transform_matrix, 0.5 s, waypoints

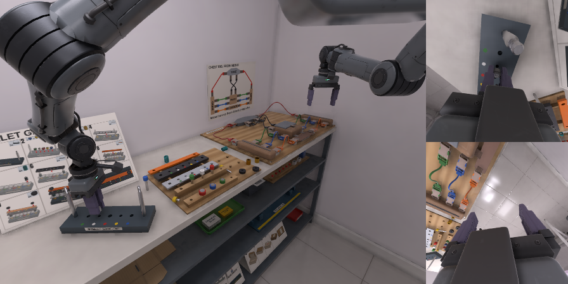R 590 -188 256, 0 0 -100, 0 -100 0, 94. L 64 642 59, 0 0 -100, 100 7 0, 16. Base. Camera -407 239 490, 91 8 -40, 8 -100 -2
right matrix: 1.000 0.000 0.000 0.590 0.000 -1.000 0.000 -0.188 0.000 0.000 -1.000 0.256; gripper: 0.094
left matrix: -0.073 0.997 0.003 0.064 0.997 0.073 0.002 0.642 0.002 0.003 -1.000 0.059; gripper: 0.016
base: 0.000 0.000 0.000

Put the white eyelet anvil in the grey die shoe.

right matrix: 1.000 0.001 0.000 0.590 0.001 -1.000 0.000 -0.188 0.000 0.000 -1.000 0.256
left matrix: -0.073 0.997 0.003 0.066 0.997 0.073 0.003 0.644 0.003 0.003 -1.000 0.053; gripper: 0.000
